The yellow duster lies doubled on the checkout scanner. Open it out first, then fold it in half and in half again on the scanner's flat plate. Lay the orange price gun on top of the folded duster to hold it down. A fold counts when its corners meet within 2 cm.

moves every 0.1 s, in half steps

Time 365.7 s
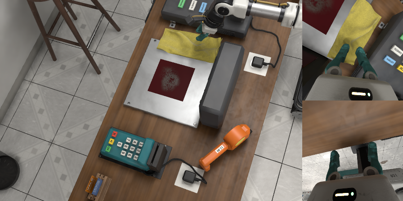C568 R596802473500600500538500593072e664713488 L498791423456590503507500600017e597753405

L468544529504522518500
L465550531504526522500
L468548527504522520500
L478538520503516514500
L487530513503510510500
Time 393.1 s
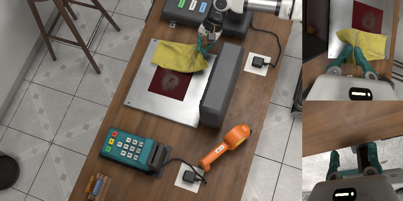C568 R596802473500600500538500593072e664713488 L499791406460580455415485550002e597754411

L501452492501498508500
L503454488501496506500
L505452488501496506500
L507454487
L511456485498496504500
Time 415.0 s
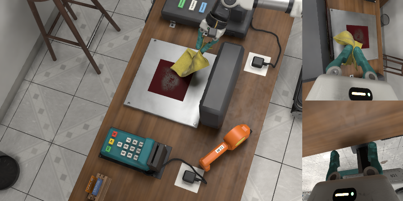C568 R596802473500600500538500593072e664713488 L498770396451576456423486562002e600744406

hold
hold
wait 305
L504506502498500500500
L504514502496498498500
L504522502492496497500
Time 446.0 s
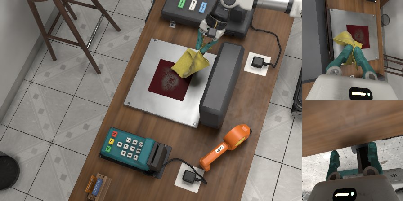C568 R596802473500600500538500593072e664713488 L498772396452575455422487562002e600745406

L502526504492494497500
L501528508494492501500
L499528508497490506500
L495526510499490510500
L493526511501488512500
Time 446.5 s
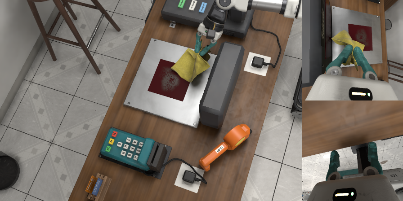C568 R596802473500600500538500593072e664713488 L497779398454572448418488557002e598749409

L493526511503490512500
L493524511505492512500
L495522508507494509500
L497516508507494507500
L499508506503498506500
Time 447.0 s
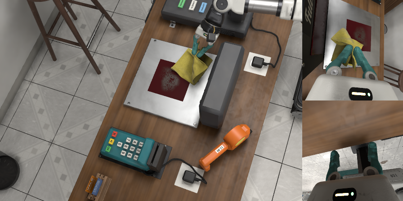C568 R596802473500600500538500593072e664713488 L494786400452571448416479550002e597753411

hold
L504498500
hold
hold
hold
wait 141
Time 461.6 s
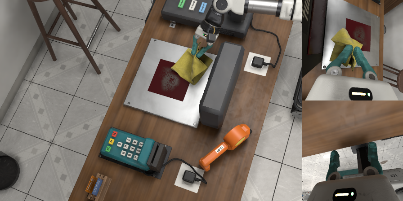C568 R596802473500600500538500593072e664713488 L494786400451570448416478550002e597753411

L497500506502500504500
L489504511503502510500
L481510514503506514500
L479512514503506516500
L477516514501506516500
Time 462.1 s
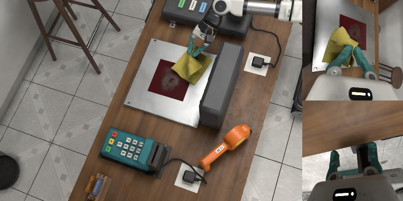C568 R596802473500600500538500593072e664713488 L489789403443566452420469551002e596755411

L479518514501508514500
L481522514501508512500
L485522511501508510500
L487522511499506508500
L493518509499504506500
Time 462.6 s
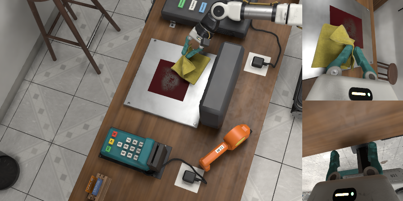C568 R596802473500600500538500593072e664713488 L484795405435561455426462556002e595759412

L497508506500502504500
L502502502
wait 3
L504496502
hold
hold
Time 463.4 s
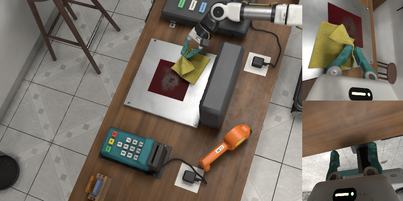C568 R596802473500600500538500593072e664713488 L484796406434561456427461556002e595760412

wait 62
L502498502492508497500
L502498502485516491500
L500498502479522488500
L500496502477524486500
L500498504475526486500
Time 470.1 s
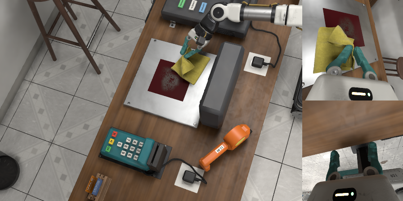C568 R596802473500600500538500593072e664713488 L483796406433560457433475570002e595760412

L500498504475526486500
L500498502475526486500
L500498502475524486500
L502498502475524486500
L502500504475524486500
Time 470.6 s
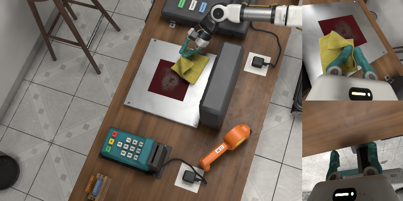C568 R596802473500600500538500593072e664713488 L482797407431559459449501586002e595760411

L500500504475526486500
L500500504475526486500
L500498502477522486500
L502498502481518488500
L502498502489512493500
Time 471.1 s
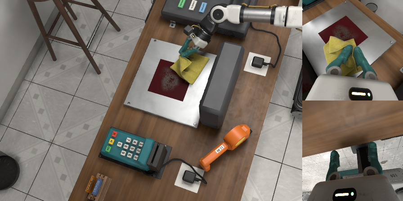C568 R596802473500600500538500593072e664713488 L481797407430559460469525592002e595761412

hold
hold
hold
hold
hold
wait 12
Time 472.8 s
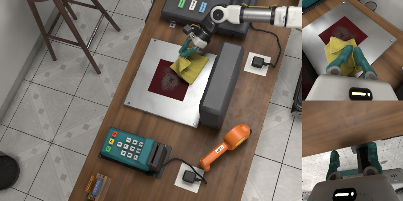C568 R596802473500600500538500593072e664713488 L481797407430559461471526592002e595761411

hold
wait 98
L506496501500498502500
L510494499506492503500
L514490497512484505500
L516486495519478506500
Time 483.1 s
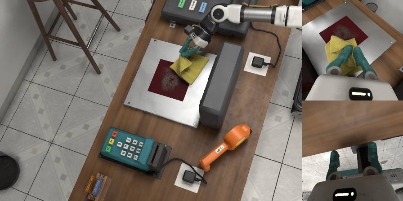C568 R596802473500600500538500593072e664713488 L482796407431560460466522591002e595759411

L516484495521474506500
L518482494523472506500
L520484496523472508500
L520482494523472508500
L521482492521472508500
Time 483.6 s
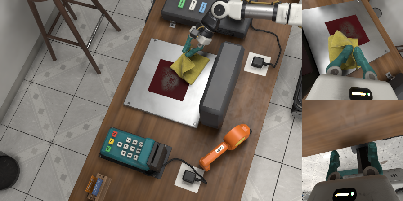C568 R596802473500600500538500593072e664713488 L486793405437564456444501583002e596757411

L521482492519470508500
L521482490519470508500
L521482490519470508500
L523482488517470507500
L527482486512470505500
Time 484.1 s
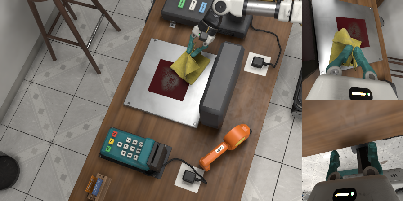C568 R596802473500600500538500593072e664713488 L490789403444567452425484564002e596755411

L529486486508472503500
L521500490504480502500
L512512497502490500500
hold
L504502502
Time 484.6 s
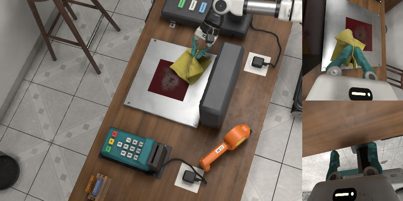C568 R596802473500600500538500593072e664713488 L493789400451569447417480552002e596754411

L504498502500500500500
hold
hold
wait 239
L504484502496506496500
L504472504491512493500
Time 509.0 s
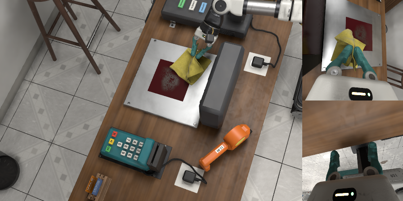C568 R596802473500600500538500593072e664713488 L493789401451569447417482553002e596754411

L506462503487518489500
L508460503485522487500
L512468501482524481500
L514476499480522478500
L514480499480522478500
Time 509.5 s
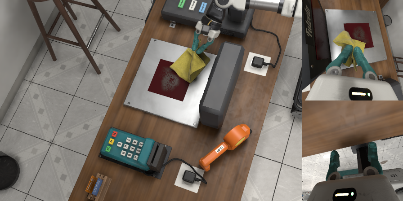C568 R596802473500600500538500593072e664713488 L495781401450568447428501569002e598751411

L514482501480522478500
L516482499480522476500
L516482499480522476500
L516488499480522476500
L516494497480520474500
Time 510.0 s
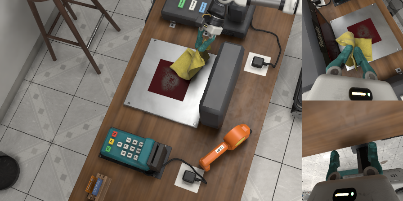C568 R596802473500600500538500593072e664713488 L498777400454569444446528579002e598749411

L518500496480520472500
L518500498482520473500
L516498499484516477500
L514498499486514481500
L510500499491508489500
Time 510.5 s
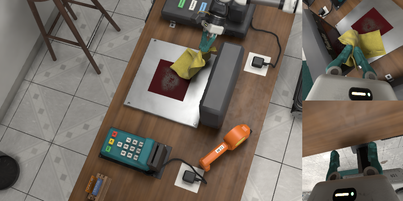C568 R596802473500600500538500593072e664713488 L501778400460569440467550580002e598749412

hold
hold
hold
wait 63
L506506501500500498500
L506514501500500496500
